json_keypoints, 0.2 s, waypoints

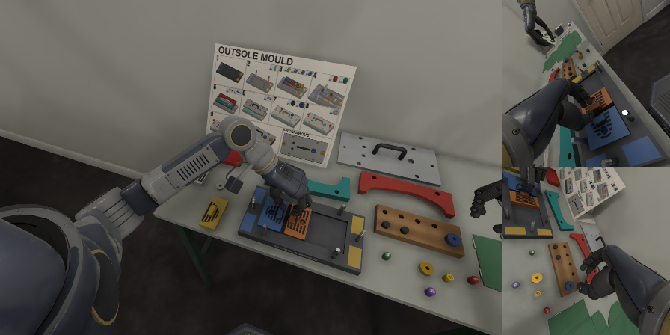R 489 -339 162, 0 0 -100, 70 71 0, 24, tips 15 27 124, 24 66 126, 6 66 125, -10 40 66, -21 39 59. L 433 46 72, 0 -11 -99, -1 99 -11, 14, tips 15 -33 123, 23 -62 125, 6 -62 125, -10 -42 56, -22 -42 51. Base. Camera 106 25 607, 60 22 -77, 34 -94 0
{"right": {"points": [489.2, -339.5, 282.0, 473.8, -355.0, 162.0, 504.8, -323.9, 162.1], "thumb": [14.7, 27.1, 124.4], "index": [24.0, 66.1, 125.9], "middle": [6.3, 65.9, 125.3], "ring": [-9.6, 39.9, 65.8], "little": [-21.4, 38.7, 59.2]}, "left": {"points": [433.7, 58.6, 191.2, 433.0, 62.7, 70.1, 433.3, 29.2, 73.6], "thumb": [15.0, -33.3, 123.2], "index": [23.5, -62.0, 124.7], "middle": [5.9, -62.2, 124.5], "ring": [-9.8, -42.5, 56.2], "little": [-22.1, -41.8, 51.1]}, "base": [0.0, 0.0, 0.000]}

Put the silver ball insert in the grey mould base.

{"right": {"points": [488.9, -338.9, 282.2, 473.5, -354.7, 162.2, 504.6, -323.3, 162.2], "thumb": [14.7, 27.2, 124.4], "middle": [6.3, 66.0, 125.3], "ring": [-9.7, 40.1, 65.4], "little": [-21.2, 38.8, 59.2]}, "left": {"points": [444.6, 100.9, 209.8, 443.5, 108.1, 88.6, 443.8, 70.6, 92.2], "thumb": [15.0, -30.7, 124.1], "index": [23.5, -63.0, 125.7], "middle": [5.9, -63.2, 125.5], "ring": [-9.8, -40.5, 63.2], "little": [-21.1, -39.8, 57.1]}}
